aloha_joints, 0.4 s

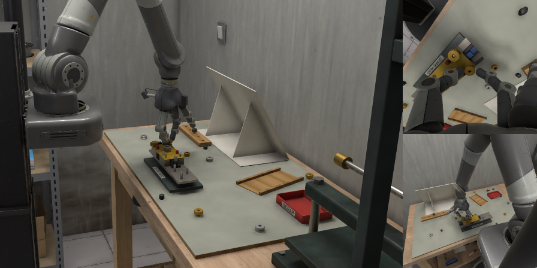R joints -32 25 -1 129 -6 29 -28, 407 213 109, 0 1 -100, 63 78 1, 27, tips 0 -26 175, 30 124 157, 0 24 178, -30 125 157. Torso joints 883. Base. Camera 54 -1498 707, 25 91 -32, 97 -25 3
[-0.560, 0.435, -0.015, 2.257, -0.103, 0.514, -0.497, 0.18, 0.000, -0.026, 0.175, 0.030, 0.124, 0.157, 0.000, 0.024, 0.178, -0.030, 0.125, 0.157, 0.883, 0.000, 0.000, 0.000]

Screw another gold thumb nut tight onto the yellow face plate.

[-0.559, 0.436, -0.015, 2.256, -0.102, 0.514, -0.499, 0.12, 0.000, -0.022, 0.175, 0.030, 0.124, 0.158, 0.000, 0.018, 0.177, -0.030, 0.124, 0.158, 0.883, 0.000, 0.000, 0.000]
